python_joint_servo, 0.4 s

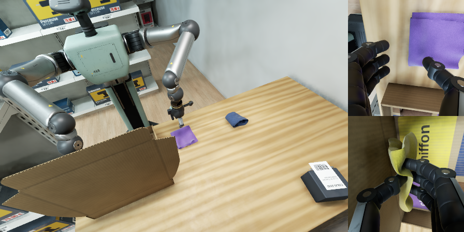R joints 109 14 -126 68 -58 15 -33, 726 -146 156, 28 0 -96, -96 0 -28, 1, tips 0 -7 143, 23 5 145, 0 12 147, -23 6 145. L joints 110 46 -124 102 -71 14 -37, 500 295 94, -11 0 -99, 99 -1 -11, 51, tips 0 35 145, 23 -33 147, 0 -33 147, -23 -33 147. Torso joints 735. Base. Camera 1071 142 805, -65 15 -74, 35 93 -12
right.servo_j([1.910, 0.250, -2.196, 1.185, -1.010, 0.265, -0.572])
right.gripper.move(0.001)
right.move_thumb(0.000, -0.007, 0.143)
right.move_index(0.023, 0.005, 0.145)
right.move_middle(0.000, 0.012, 0.147)
right.move_ring(-0.023, 0.006, 0.145)
left.servo_j([1.921, 0.796, -2.169, 1.787, -1.247, 0.248, -0.643])
left.gripper.move(0.051)
left.move_thumb(0.000, 0.035, 0.145)
left.move_index(0.023, -0.033, 0.147)
left.move_middle(0.000, -0.033, 0.147)
left.move_ring(-0.023, -0.033, 0.147)
torso.move(0.735)
base.move(0.000, 0.000, 0.000)

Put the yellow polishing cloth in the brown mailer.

right.servo_j([1.868, 0.234, -2.205, 1.139, -1.001, 0.286, -0.589])
right.gripper.move(0.000)
right.move_thumb(0.000, -0.001, 0.140)
right.move_index(0.023, 0.004, 0.144)
right.move_middle(0.000, 0.005, 0.145)
right.move_ring(-0.023, 0.004, 0.144)
